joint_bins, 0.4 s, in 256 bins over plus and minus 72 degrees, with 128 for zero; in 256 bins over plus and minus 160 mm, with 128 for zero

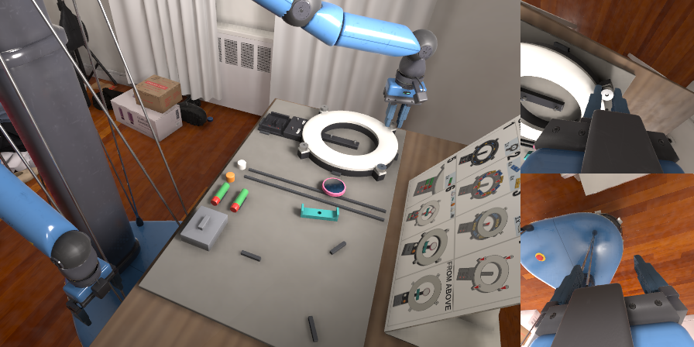R joints -2 -34 86 0 -52 2, 136 -214 554, 0 0 -100, 0 -100 0, 94. L joints 30 53 27 0 -80 80, 617 520 817, 0 0 -100, 94 34 0, 22. Torso joints 659. Base. Camera 658 -408 1393, -32 65 -69, 88 47 3

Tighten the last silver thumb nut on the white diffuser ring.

128 128 128 128 128 128 255 128 128 128 128 128 44 1 128 128 128 128
